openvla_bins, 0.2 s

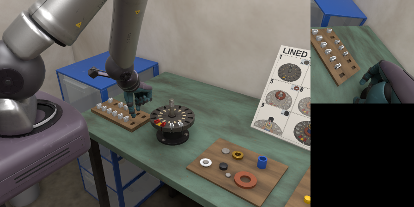R -65 24 961, 4 87 50, 30 -49 82, 16, tips 15 25 124, 15 69 126, 6 43 73, -10 40 65, -22 40 58. Base. Camera 592, -6 -87 -48

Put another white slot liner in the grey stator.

111 124 162 130 160 146 41 128 128 128 128 128 128 128 128 128 128 128 128 128 128 128 128 128 128
